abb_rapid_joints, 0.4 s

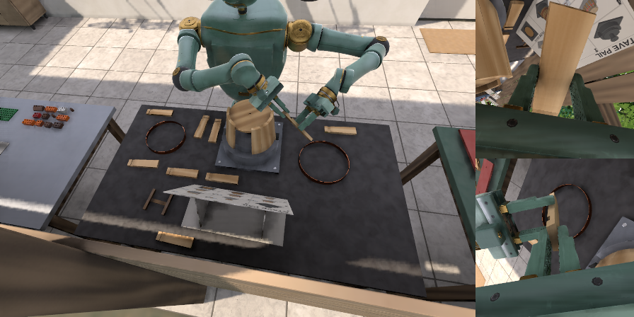R joints 96 -5 -62 77 103 -84 65, 504 208 334, 14 71 -70, 64 -60 -48, 11. L joints 66 85 -50 125 -92 42 123, 511 269 282, 63 -61 -49, 77 37 53, 40. Torso joints 267. Base. Camera 1078 182 943, -51 -14 -85, -17 98 -6
T_ROB_R: MoveAbsJ [96.3,-5.1,-62.1,76.9,103.2,-83.5,65.3], vmax, fine, tool0;
T_ROB_R: g_MoveTo 10.6;
T_ROB_L: MoveAbsJ [66.3,84.8,-50.3,124.5,-92.2,41.8,123.1], vmax, fine, tool0;
T_ROB_L: g_MoveTo 39.8;
Set_torso [267.5];
Set_base [0.0,0.0,0.0];

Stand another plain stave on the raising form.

T_ROB_R: MoveAbsJ [96.3,-5.1,-62.1,76.9,103.2,-83.5,65.2], vmax, fine, tool0;
T_ROB_R: g_MoveTo 0.0;
T_ROB_L: MoveAbsJ [66.4,84.7,-50.3,124.4,-92.2,41.9,122.9], vmax, fine, tool0;
T_ROB_L: g_MoveTo 50.1;
Set_base [0.0,-0.1,0.0];
